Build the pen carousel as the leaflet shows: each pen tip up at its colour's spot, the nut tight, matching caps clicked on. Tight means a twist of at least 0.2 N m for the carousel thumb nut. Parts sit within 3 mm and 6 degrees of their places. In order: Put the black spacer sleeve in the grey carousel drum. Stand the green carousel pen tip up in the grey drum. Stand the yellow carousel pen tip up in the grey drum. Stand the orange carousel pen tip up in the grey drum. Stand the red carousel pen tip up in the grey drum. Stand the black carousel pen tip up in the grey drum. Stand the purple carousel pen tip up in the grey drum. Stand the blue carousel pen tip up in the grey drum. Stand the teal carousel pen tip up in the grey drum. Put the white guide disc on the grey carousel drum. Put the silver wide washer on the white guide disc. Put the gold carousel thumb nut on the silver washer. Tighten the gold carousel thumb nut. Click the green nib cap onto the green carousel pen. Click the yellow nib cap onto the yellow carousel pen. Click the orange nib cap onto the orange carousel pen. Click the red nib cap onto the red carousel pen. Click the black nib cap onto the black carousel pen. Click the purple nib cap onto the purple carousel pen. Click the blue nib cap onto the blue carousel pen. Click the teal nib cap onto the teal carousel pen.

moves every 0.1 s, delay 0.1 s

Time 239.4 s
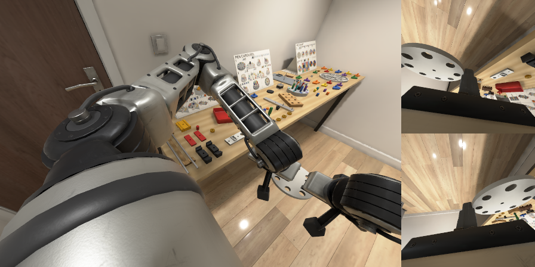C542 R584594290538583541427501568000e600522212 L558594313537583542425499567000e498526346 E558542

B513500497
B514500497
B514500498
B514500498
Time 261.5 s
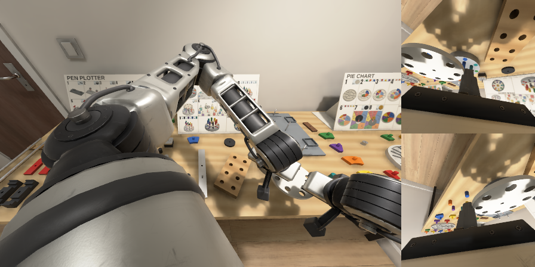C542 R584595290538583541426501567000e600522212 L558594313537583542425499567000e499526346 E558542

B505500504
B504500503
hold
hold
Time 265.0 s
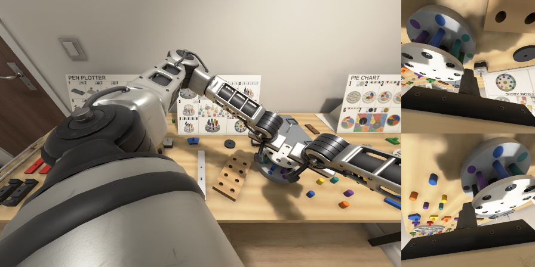C542 R594604321539583540428500570000e588534233 L569604345538583541427500569000e487530350 E558542

R498511501 L502510499
R498509501 L501510498
R498508501 L501508498
hold
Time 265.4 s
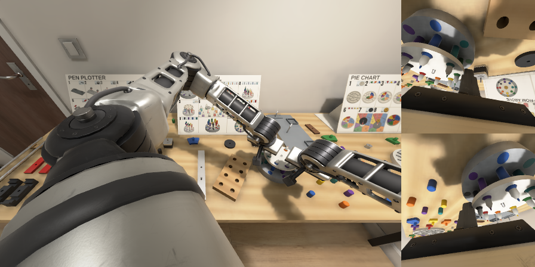C542 R594608321539583540428501570000e587536233 L569608345538583541427500569000e489531349 E558542

L501501499
hold
hold
R498503501 L501502499
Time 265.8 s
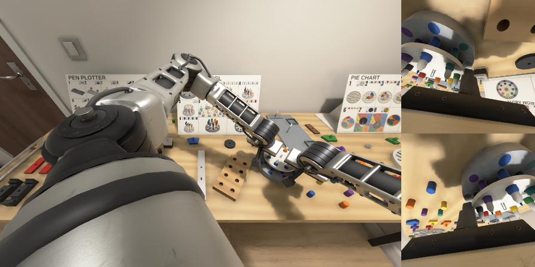C542 R594610321539583540428500570000e587537233 L569609345538583541427500569000e489532349 E558542

R498505500 L501505499
R501504497 L498504502
R505499494 L494499505
R506490495 L494488505
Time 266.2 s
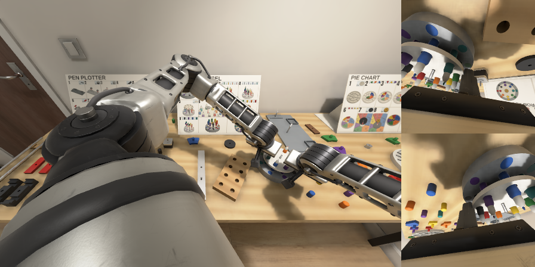C542 R595611320539583540428500569000e588537232 L568610346539583540428500569000e488532350 E558542

R503479498 L497475502
R500469500 L495461500499501501500
R500466500 L487456500498503503500
R500472500 L470468498496507507500
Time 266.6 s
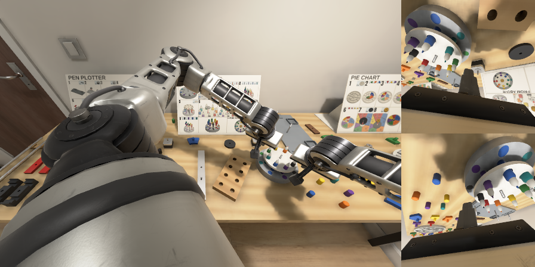C542 R596601319539583540428500569000e589533231 L566598346539583539429500570000e483528350 E558542

R500481500 L453486496494511511500
R500491500 L444496495492513513500
L443498495492513514540
L443499495492513514540
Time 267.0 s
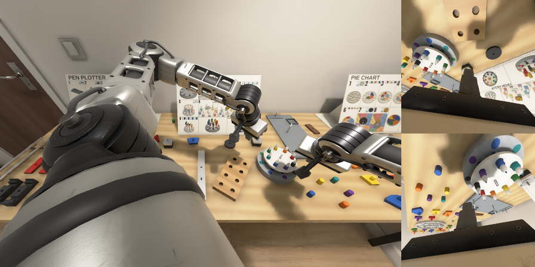C542 R596594319539583540428500569000e590528230 L546592344531592526441497581000e465525350 E558542

L442498495492513514534
L441498495492513514500
L442497495492513513500
L445497496493512513500
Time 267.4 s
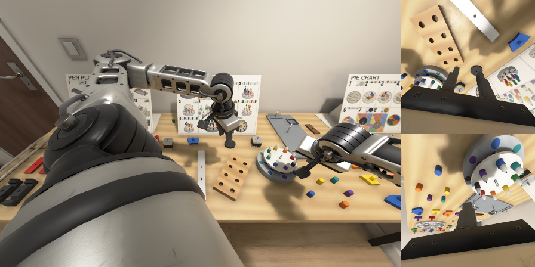C542 R596594319539583540428500569000e590528230 L519590342514599509460498592041e440532342 E558542

L449498496494511512500
L461499497495509510500
L474499499496505507500e487509490
L487500500498502504500
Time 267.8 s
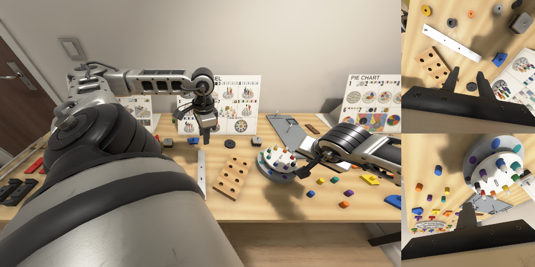C542 R596594319539583540428500569000e590528230 L504589340502600501472500596041e431535337 E558542

hold
R500500500
hold
hold
B493500505
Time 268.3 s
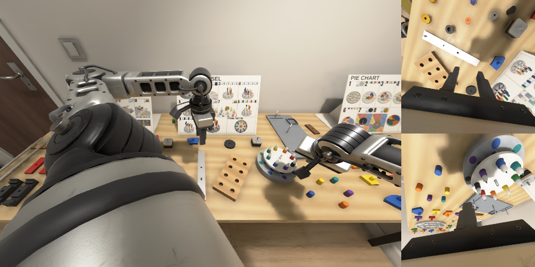C542 R596595319539583540428500570000e590528230 L501590340500600500473500596041e429537336 E558542

B482500514
B468499524
B456499532
R499499500 B447498539
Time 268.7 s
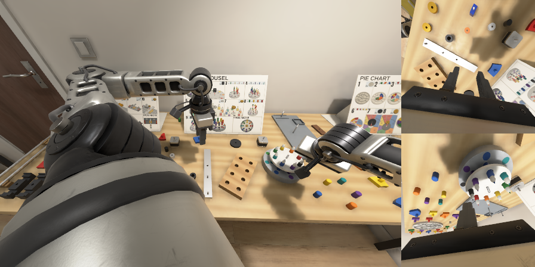C542 R596595319539583540428500569000e590528230 L501590340500600500473500596041e429537335 E558542

L498499500 B441498545
B436497548
R499500500 B435497549
B437497547
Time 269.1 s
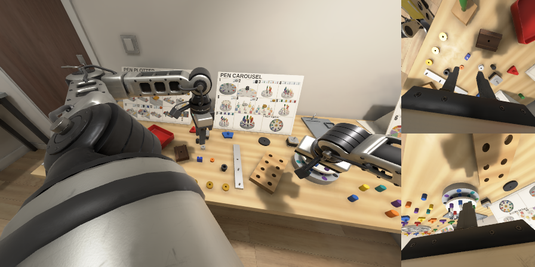C542 R596595319539583540428500569000e587528230 L501590340500600500473500596041e424537332 E558542

B442498544
B449498538
R501500500 L501500500 B459498531
B471499522
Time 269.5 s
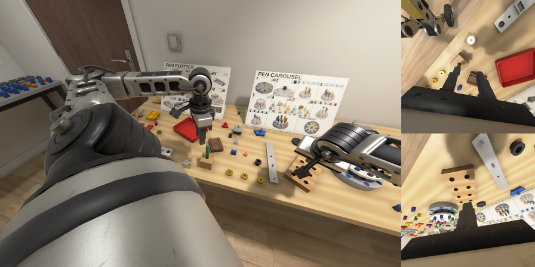C542 R596595319539583540428500570000e590528230 L501590341500600500473500596041e430537335 E558542

R502501500 B484500513
R502501500 L502501501
hold
hold
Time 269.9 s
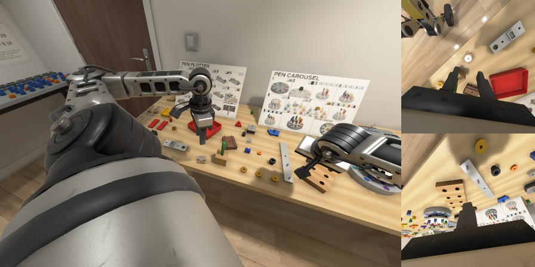C542 R596595319539583540428500570000e591528230 L502590341500600500473500596041e430537336 E558542

hold
hold
hold
hold
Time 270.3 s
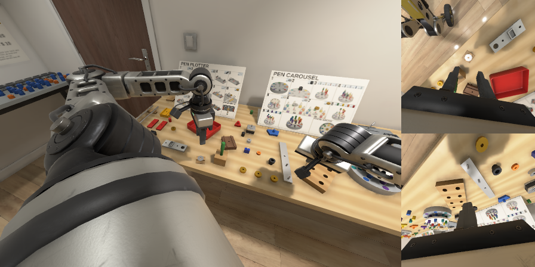C542 R596595319539583540428500570000e590528230 L501590341500600500473500596041e429537336 E558542

L500509500
L500519500
L499530500
L500536500
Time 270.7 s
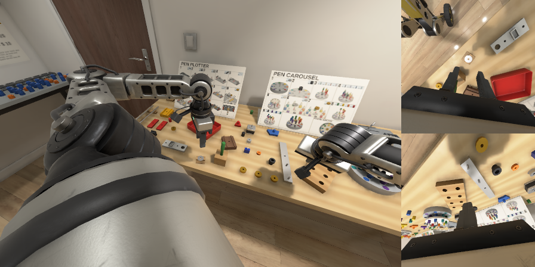C542 R596595319539583540428500570000e590528230 L501595341500600500473500596041e429537336 E558542

L500537500
L500533500
L499524500
L499515500
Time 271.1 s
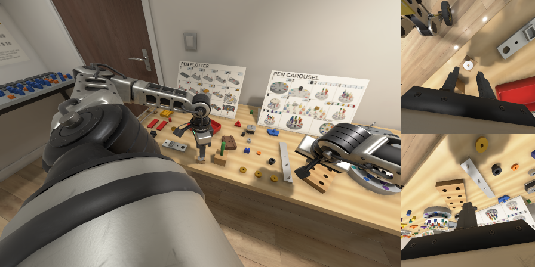C542 R596595319539583540428500570000e590528230 L501610340500600500473500596041e432536337 E558542

L500507500
hold
hold
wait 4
L501500501
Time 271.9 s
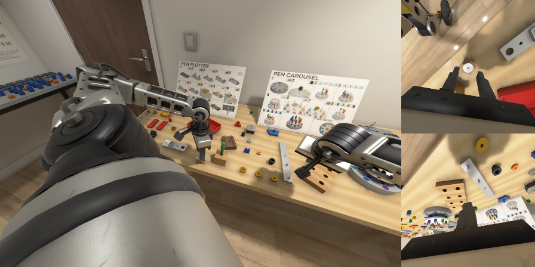C542 R596595319539583540428500569000e590528230 L501613341500600500473500596041e433535338 E558542

hold
hold
hold
R496501489498500502500 L501510500
R491502477496500504500 L501519501
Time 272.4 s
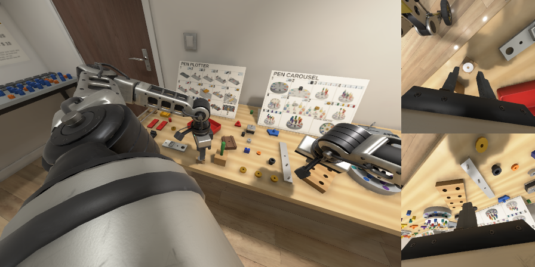C542 R596595319539583540428500569000e591528229 L502613341500600500473500596041e434535339 E558542

R486503464494500506500 L500519501
R482503455493500507500 L500514500
R480503450492500508500 L500508500
R479504448491500509500
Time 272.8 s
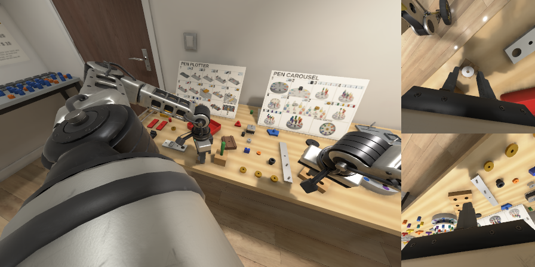C542 R590596305532588534428500569000e596525222 L502620341500600500473500596041e436534340 E558542

R479505448490500509500
R479505448490500509500 L500500499500500500460
R479504447490500509500
R479504447491500509500
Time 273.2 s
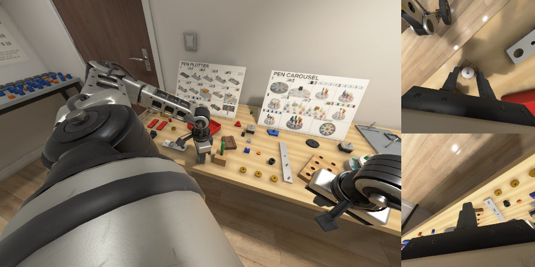C542 R582597283521595522428500569000e602523210 L502620341500600500473500596029e437534341 E558542

R479504447491500509500
R479504448490500508500 L500498500
R480503451491500508500 L500488500
R483503456492500507500e504498477 L500476501
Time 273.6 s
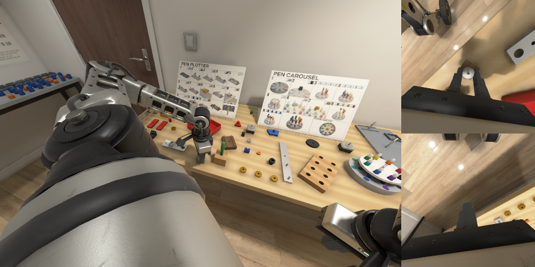C542 R573599261509599509428500569000e605523198 L502620341500600500473500596025e437534341 E558542

R487502467494500506500 L500462501
R491501479496500504500 L500452500
R496501490 L501447499
L505449497
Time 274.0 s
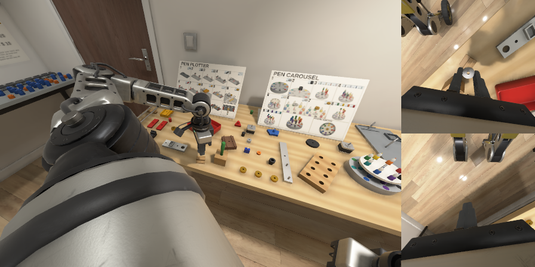C542 R567599247501600501428500569000e607522190 L502605341501600500473500596025e431535337 E558542

L519461489
R500500500 L534474480
L543487474
L546496472
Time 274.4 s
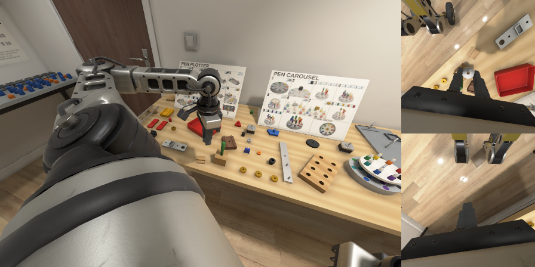C542 R567600246500600500428500569000e607522190 L509588337500600500473500596025e437532341 E558542

L547500472
L548500472
L547500471
L547500471
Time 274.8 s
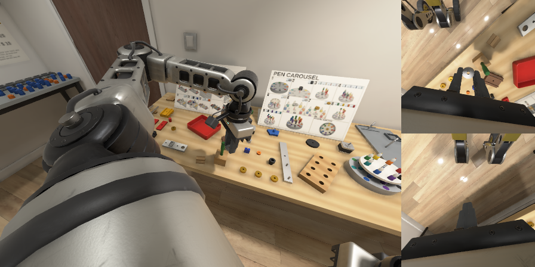C542 R567600246500600500428500569000e607522190 L529587325499600500473500596025e462525349 E558542

L547500471
L547500472
L547500472
L547500472e554496484
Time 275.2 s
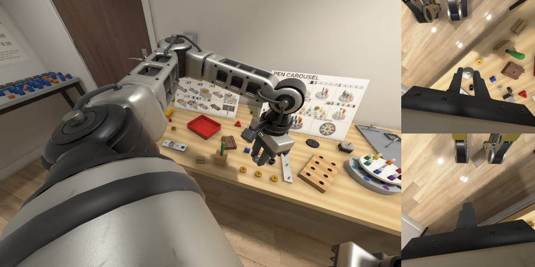C542 R567600246500600500428500569000e607522190 L551587311499600500473500596025e494522348 E558542

L547500471e553495479
L547500472
L547500472
L547500472
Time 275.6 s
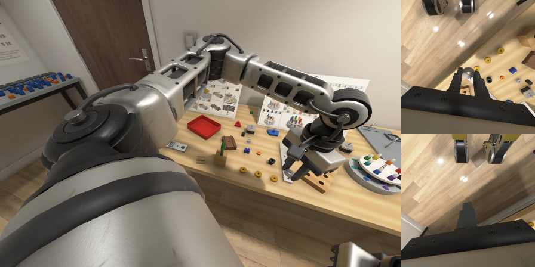C542 R567600246500600500428500569000e607523190 L569588300499600500473500596025e510521341 E558542

L546500472
L546500473
L544500475
L539500477
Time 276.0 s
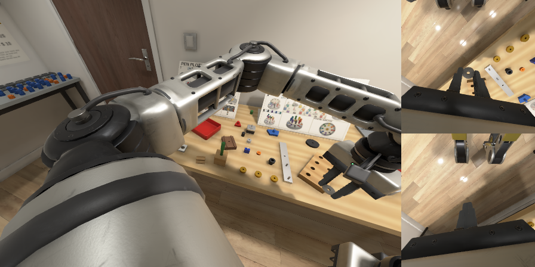C542 R567600246500600500428500569000e607523190 L589587288499600500473500596025e529523327 E558542

L530499483
L519499490
L509500497
L503500500
